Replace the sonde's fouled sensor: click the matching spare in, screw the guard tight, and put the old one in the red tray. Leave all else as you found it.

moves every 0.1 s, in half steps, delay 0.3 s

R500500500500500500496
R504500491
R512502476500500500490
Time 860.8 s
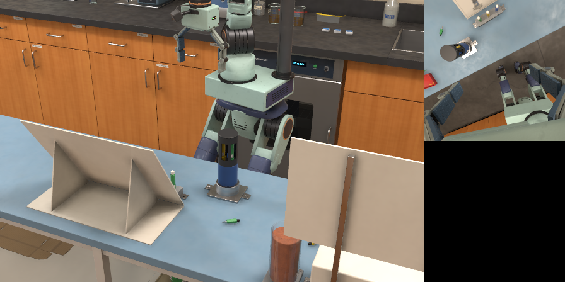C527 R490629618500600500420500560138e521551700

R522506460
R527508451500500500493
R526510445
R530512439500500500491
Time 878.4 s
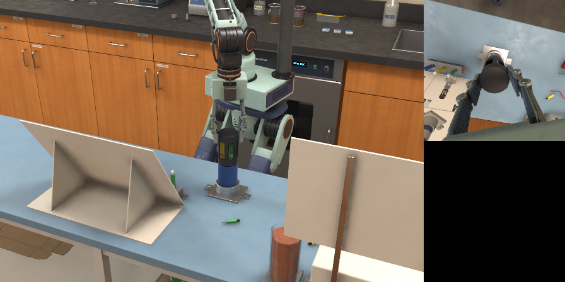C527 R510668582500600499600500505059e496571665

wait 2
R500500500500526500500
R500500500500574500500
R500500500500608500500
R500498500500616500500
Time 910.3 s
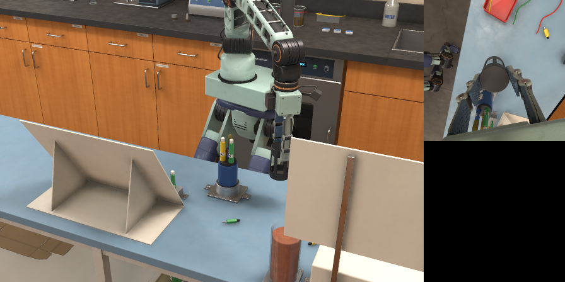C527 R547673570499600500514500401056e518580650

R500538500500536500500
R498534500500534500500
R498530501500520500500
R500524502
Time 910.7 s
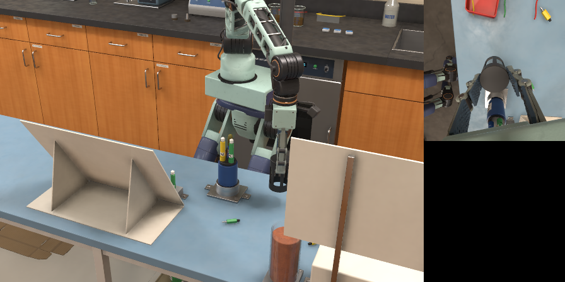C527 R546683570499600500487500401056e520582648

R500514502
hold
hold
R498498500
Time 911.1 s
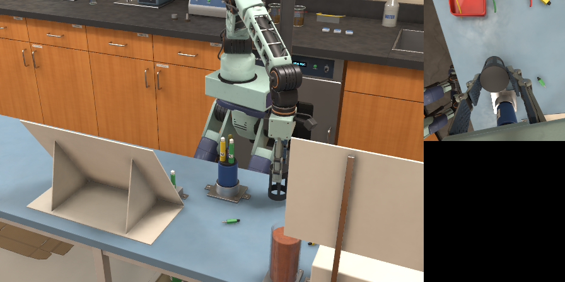C527 R546690570499600501471500404056e521584646

hold
hold
hold
R502502500
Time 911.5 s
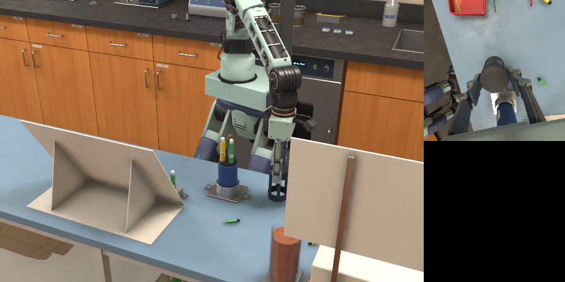C527 R546690570499600501471500404056e521584646

R502506500
R500508500
R499508498
R499508498
R500508500
R500508500
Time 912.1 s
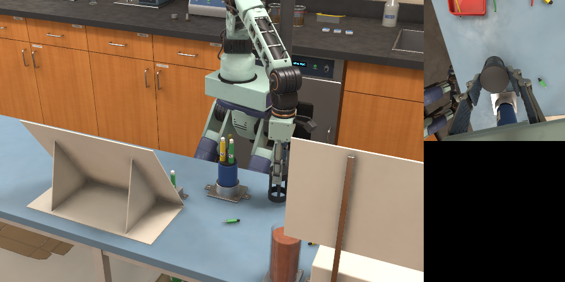C527 R546691570499600501471500404056e521585646

R500508500
R500508500
R500508500
R500508500
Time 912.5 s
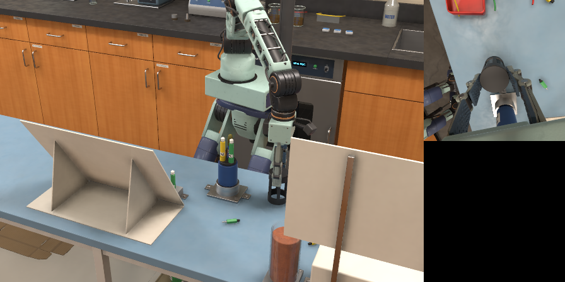C527 R546693570499600501471500404056e521586645

R500506500
R500506500
R500500500
hold
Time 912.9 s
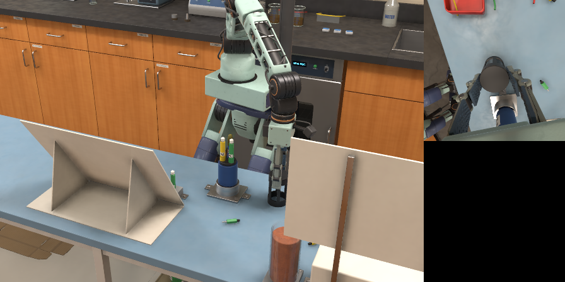C527 R546695570499600501471500404056e521586644

hold
hold
hold
hold
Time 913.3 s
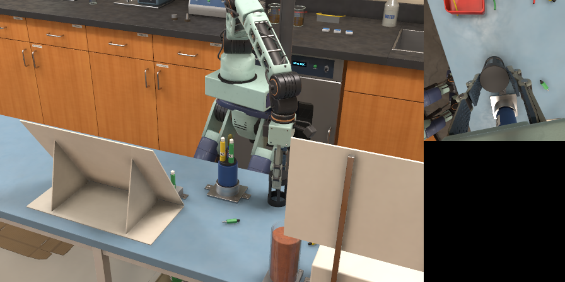C527 R546695570499600500471500404056e521586644

R500500500500500500520
hold
hold
hold
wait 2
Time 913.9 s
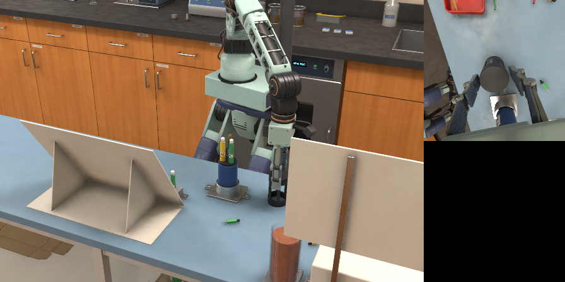C527 R546695570499600500471500404074e521586644

R500490500
R500480500
R500472500
R500472500
R500468500
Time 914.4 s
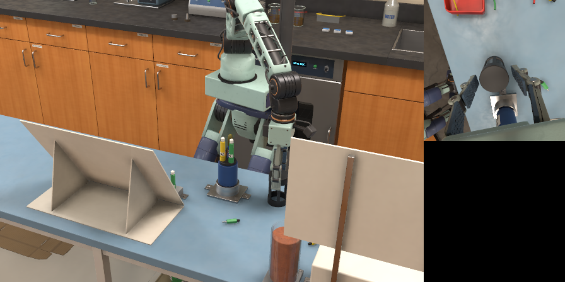C527 R546694570499600501471500404076e521586645

R500464500
R500460498
R500460498500502500500
R500458500500512500500
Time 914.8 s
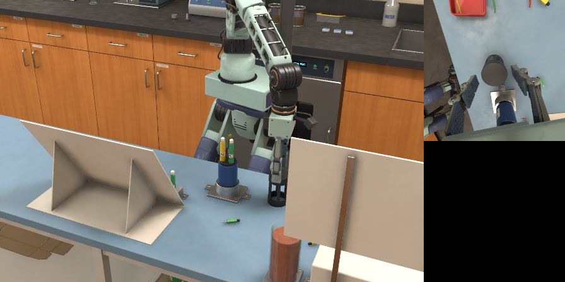C527 R546688570499600500471500404076e521583647

R500454502500524500500
R500452502500530500500
R500450502500534500495
R496448501502536500500
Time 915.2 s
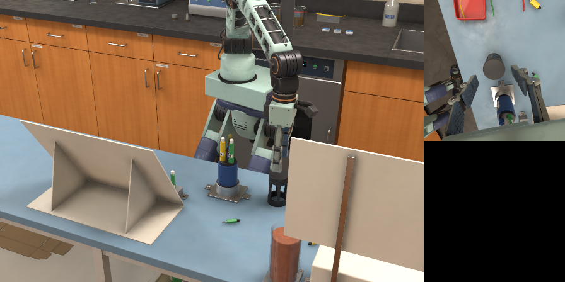C527 R546679570499600500468500405076e521580649

R494448500500536500491
R487450503500536500500
R481450510500536500495
R474456514500536500500
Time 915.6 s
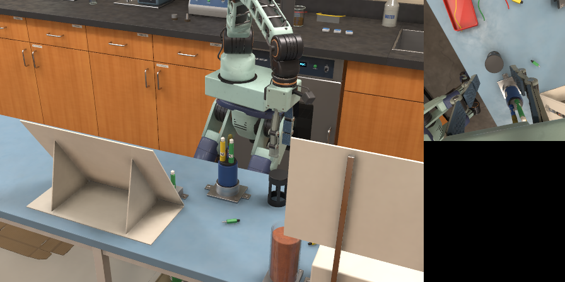C527 R546669570499600500448500415071e522577652

R469460517502536500495
R463468517502534500500
R456478518500536500495
R453486521500536500500
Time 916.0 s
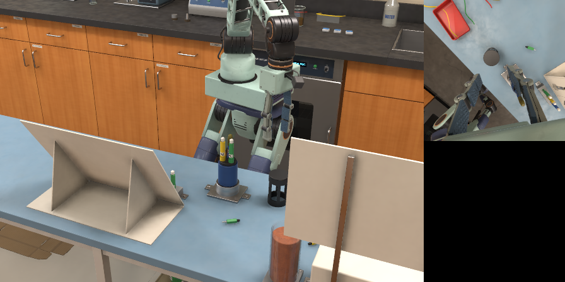C527 R542657572500600500424500435061e522572657

R451490523500536500495
R453496521500534500500
R453500521502534500495
R454502519502536500500
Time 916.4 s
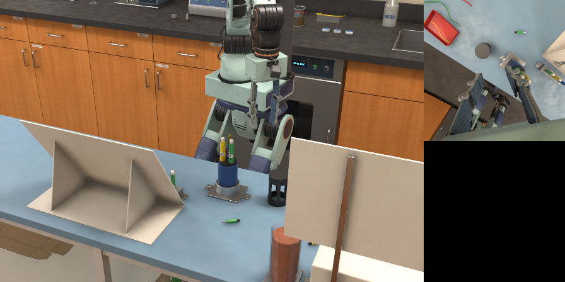C527 R532651576500600500409500459051e520568662

R456504518500536500495
R460506519500536500500
R463510517500536500500
R468516513500536500500
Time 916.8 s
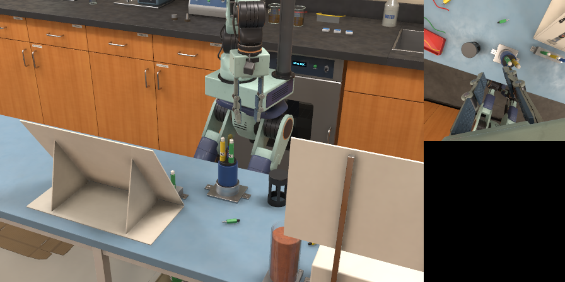C527 R522651581500600501401500485041e518565667

R477522511502536500500
R482526508502536500500
R490528506500534500497
R495524503500526500500
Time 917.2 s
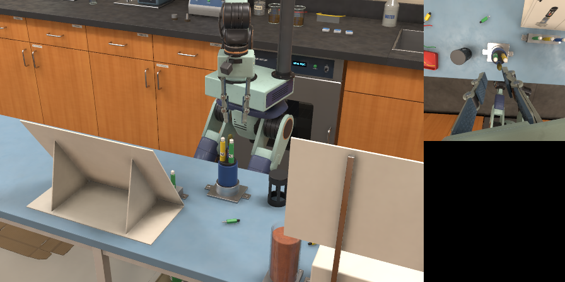C527 R514653584501600500401500512036e516563670

R500520502500520500500
R500512500
hold
hold
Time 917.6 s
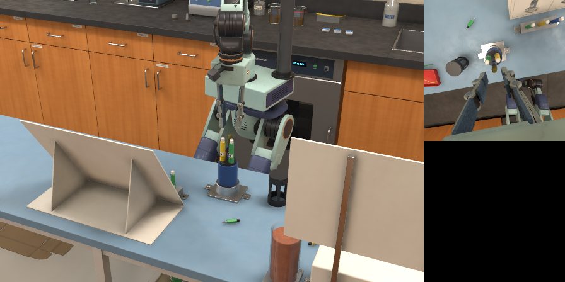C527 R511659585501600501407500536033e516563669

R500502500
R500506500
R500508500
R500510500
